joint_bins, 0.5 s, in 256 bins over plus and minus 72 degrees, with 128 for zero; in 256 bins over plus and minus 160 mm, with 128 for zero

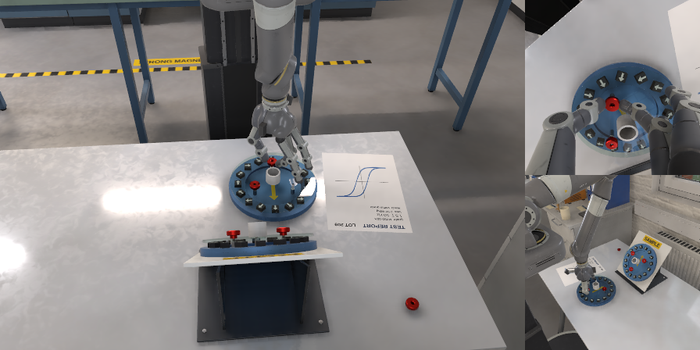R joints 4 71 9 138 27 -35 -56, 285 33 798, 0 -1 -100, 66 75 0, 22, tips 0 -24 176, 30 96 176, 0 21 178, -30 96 176. Torso joints 959. Base. Camera 1176 -184 1600, -71 15 -69, 20 98 1

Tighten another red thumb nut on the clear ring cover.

128 128 128 128 128 128 128 53 128 121 129 128 138 123 128 135 129 128 139 122 128 128 128 128
